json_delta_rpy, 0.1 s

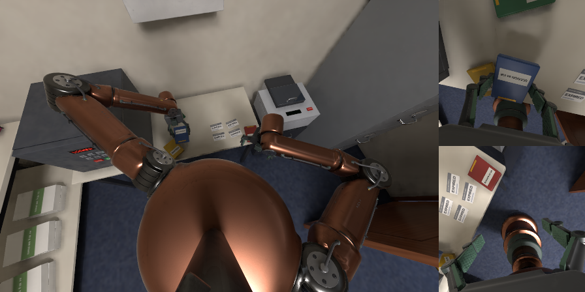R 401 0 223, 0 0 -100, 0 -100 0, 138. L 317 468 81, -18 -17 -97, 69 -72 0, 89. Camera 84 30 954, 31 19 -93, 52 -86 0

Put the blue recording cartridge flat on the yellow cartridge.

{"left": {"position": {"x": -12.0, "y": 1.6, "z": 0.1}, "rotation": {"roll": 0.0, "pitch": 0.0, "yaw": 4.2}, "grip": 0.58}}
